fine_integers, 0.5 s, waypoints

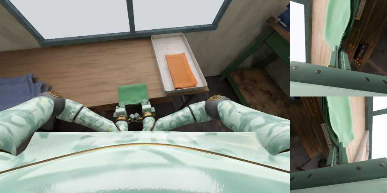R 372 4 792, 87 15 -47, 46 7 89, 5. L 354 134 793, 88 12 -47, -46 -7 -88, 5. Base. Head 0 64. Camera 110 0 1406, 44 0 -90, 0 -100 0
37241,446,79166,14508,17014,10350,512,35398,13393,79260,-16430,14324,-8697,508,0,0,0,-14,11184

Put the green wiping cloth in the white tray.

38364,539,82950,14982,17552,9847,383,36321,13523,82869,-16986,14774,-8336,386,-13,0,0,-12,11177
